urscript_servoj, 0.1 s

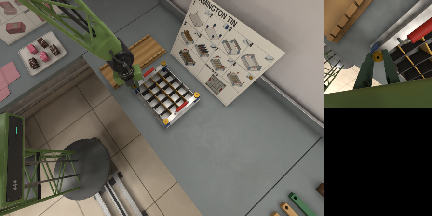R joints -19 45 120 0 15 114, 704 220 914, 0 0 -100, 100 -9 0, 23. Torso joints 755. Base. Camera 781 -144 1556, 3 32 -95, 95 -30 -7
servoj([-0.3295, 0.7861, 2.1031, -0.0055, 0.2537, 1.9952])
rq_move(198)
set_torso([0.755])
set_base([0.000, 0.000, 0.0000])

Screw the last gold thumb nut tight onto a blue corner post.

servoj([-0.3295, 0.7835, 2.1029, -0.0046, 0.2565, 2.0117])
rq_move(161)
set_base([0.000, 0.000, -0.0002])
